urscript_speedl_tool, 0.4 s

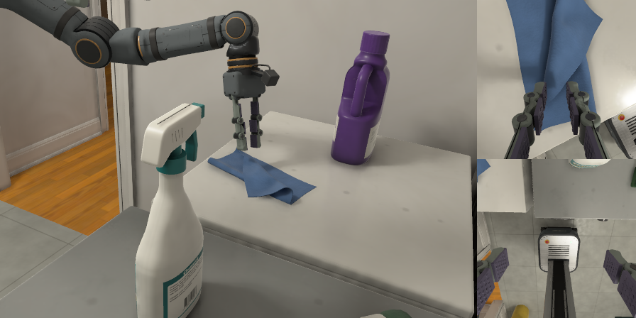R -150 73 565, 0 100 0, -44 0 -90, 106. L 47 367 842, 15 96 -26, -80 -4 -60, 24. Camera 432, 3 44 90, 100 -7 0

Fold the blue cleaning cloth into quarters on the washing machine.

speedl(in_tool([0.000, 0.000, 0.000, 0.00, 0.00, 0.00]), a=5) # right
rq_move(0) # right
speedl(in_tool([0.100, 0.056, 0.014, -0.17, 0.40, 0.48]), a=5) # left
rq_move(197) # left
